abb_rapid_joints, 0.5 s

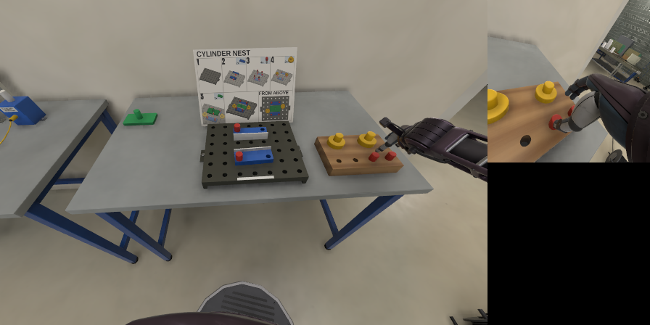R joints 97 59 -110 88 -135 51 -84, 627 -348 115, 32 13 -94, 76 -63 17, 49, tips 13 8 105, 19 70 105, 5 71 105, -9 34 56, -18 33 50. Torso joints 651. Base. Camera 127 12 518, 63 13 -76, 20 -98 0
MoveAbsJ [97.1,58.6,-110.3,88.1,-134.7,50.7,-83.6], vmax, fine, tool0;
g_MoveTo 49.5;
Set_thumb [12.7,8.1,104.6];
Set_index [19.5,69.9,105.2];
Set_middle [5.2,70.5,105.5];
Set_ring [-8.7,33.6,55.7];
Set_little [-18.1,33.0,49.8];
Set_torso [651.1];
Set_base [0.0,0.0,0.0];

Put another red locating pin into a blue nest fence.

MoveAbsJ [96.1,58.4,-110.4,87.5,-135.8,50.2,-82.7], vmax, fine, tool0;
g_MoveTo 49.8;
Set_thumb [13.1,7.7,104.6];
Set_index [19.4,70.1,105.2];
Set_little [-17.4,33.0,49.1];
